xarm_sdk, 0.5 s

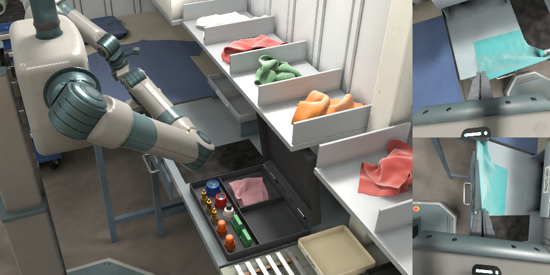R 367 249 132, 28 24 -93, 96 -10 26, 2. L 365 465 136, 39 -6 -92, -14 -99 0, 2. Base. Camera 7 -1286 1191, 28 77 -58, 94 -35 -2
right.set_servo_cartesian([367.1, 248.8, 131.6, 164.4, -14.8, 88.0])
right.set_gripper_position(12)
left.set_servo_cartesian([365.1, 465.2, 135.5, 179.7, -22.9, -7.7])
left.set_gripper_position(12)
base.move(0.0, 0.0, 0.0)

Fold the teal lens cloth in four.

right.set_servo_cartesian([364.1, 247.8, 128.6, 165.5, -14.5, 88.0])
right.set_gripper_position(0)
left.set_servo_cartesian([361.7, 465.1, 131.8, 179.9, -21.7, -8.3])
left.set_gripper_position(0)
base.move(0.1, 0.0, 0.0)
